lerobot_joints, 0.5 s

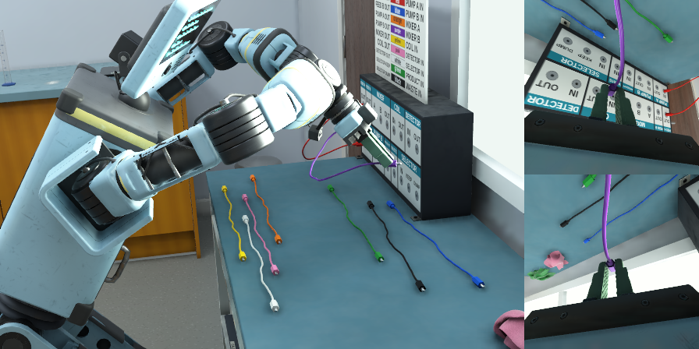R joints 153 35 -105 97 -104 85 -98, 635 -228 1075, 60 -25 -76, 38 92 -1, 13. L joints 156 9 -110 82 -94 84 -87, 631 63 1076, 59 26 -77, -39 92 1, 13. Torso joints 342. Base. Camera 228 -1635 1540, 10 94 -32, 99 -13 -6
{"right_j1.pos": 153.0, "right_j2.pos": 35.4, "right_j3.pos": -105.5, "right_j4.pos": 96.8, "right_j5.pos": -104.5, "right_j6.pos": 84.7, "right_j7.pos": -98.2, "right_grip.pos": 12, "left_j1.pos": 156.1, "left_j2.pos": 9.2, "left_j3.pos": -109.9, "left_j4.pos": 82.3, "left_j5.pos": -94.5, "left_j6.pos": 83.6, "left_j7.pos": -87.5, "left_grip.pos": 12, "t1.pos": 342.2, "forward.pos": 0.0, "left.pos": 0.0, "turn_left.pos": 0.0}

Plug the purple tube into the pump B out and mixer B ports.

{"right_j1.pos": 153.0, "right_j2.pos": 35.4, "right_j3.pos": -105.5, "right_j4.pos": 96.7, "right_j5.pos": -104.5, "right_j6.pos": 84.8, "right_j7.pos": -98.1, "right_grip.pos": 0, "left_j1.pos": 156.1, "left_j2.pos": 9.3, "left_j3.pos": -109.9, "left_j4.pos": 82.3, "left_j5.pos": -94.5, "left_j6.pos": 83.6, "left_j7.pos": -87.5, "left_grip.pos": 0, "t1.pos": 342.2, "forward.pos": 2.3, "left.pos": 77.4, "turn_left.pos": -0.1}
